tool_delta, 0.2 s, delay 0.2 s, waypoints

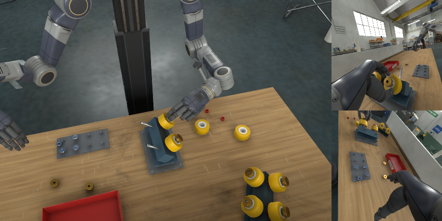R -515 716 507, 0 100 0, 86 0 -51, 96, tips 15 -12 123, 21 106 124, 4 106 125, -13 107 122, -28 104 102. L 25 743 613, -69 70 -18, 36 54 76, 36, tips 14 -21 124, 24 -72 125, 6 -73 125, -10 -40 66, -22 -39 59. Base. Camera 870, 0 76 65, 100 0 0

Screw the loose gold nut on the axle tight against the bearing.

R499500500 L498500499500500456501t500500500i500499500m500500500r500500500l501500499 B500500500
